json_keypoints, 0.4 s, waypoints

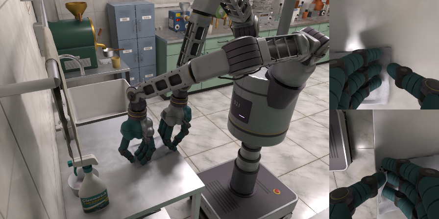R 585 -7 901, 11 -1 -99, 99 0 11, 0, tips 0 -11 232, 37 7 233, 0 17 237, -37 7 234. L 793 4 892, 9 0 -100, 99 7 9, 10, tips 0 21 232, 37 -18 235, 0 -18 235, -37 -18 235. Camera 1034 856 1695, -36 -78 -52, -91 42 0
{"right": {"points": [572.4, -6.4, 1020.7, 575.6, -7.1, 900.3, 595.4, -7.0, 902.5], "thumb": [0.0, -10.8, 231.9], "index": [36.8, 6.8, 233.0], "middle": [0.0, 16.9, 237.0], "ring": [-36.8, 7.4, 233.6]}, "left": {"points": [782.5, 3.3, 1011.4, 808.5, 5.0, 893.3, 778.4, 2.8, 890.6], "thumb": [0.0, 20.7, 231.6], "index": [36.8, -17.8, 234.6], "middle": [0.0, -17.9, 234.7], "ring": [-36.8, -17.9, 234.6]}}

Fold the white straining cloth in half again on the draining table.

{"right": {"points": [547.2, -6.6, 1025.0, 573.8, -7.0, 907.5, 592.9, -6.9, 913.6], "thumb": [0.0, -4.7, 229.5], "index": [36.9, 6.9, 232.9], "middle": [0.0, 7.3, 233.5], "ring": [-36.9, 8.0, 233.5]}, "left": {"points": [781.7, 3.3, 1008.3, 808.9, 5.4, 890.3, 776.8, 3.0, 887.3], "thumb": [0.0, 20.0, 231.8], "index": [36.9, -17.6, 235.0], "middle": [0.0, -20.0, 235.5], "ring": [-36.9, -19.1, 235.6]}}
